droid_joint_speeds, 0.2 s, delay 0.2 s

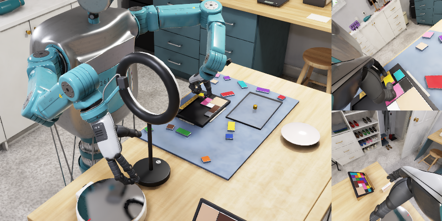R joints 103 43 -39 52 57 -102 71, 631 -432 329, 25 61 -75, 50 -75 -44, 96, tips 15 -12 123, 21 106 124, 4 106 125. L joints 103 50 -109 110 109 -96 -121, 370 278 31, 13 12 -98, 99 -2 13, 13, tips 18 -27 107, 17 -65 108, 7 -44 63. Torso joints 283. Base. Camera 1172 -1025 1010, -50 66 -57, 80 60 -1

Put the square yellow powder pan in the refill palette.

[0.00, 0.01, 0.00, 0.03, 0.00, -0.01, 0.02, 0.00, 0.000, 0.000, 0.000, 0.000, 0.000, 0.000, 0.000, 0.000, 0.000, -0.03, -0.02, -0.05, -0.01, -0.06, -0.03, 0.04, 1.00, 0.000, 0.000, 0.000, 0.000, 0.000, 0.000, 0.000, 0.000, 0.000, 0.000, 0.000, 0.000, 0.00]
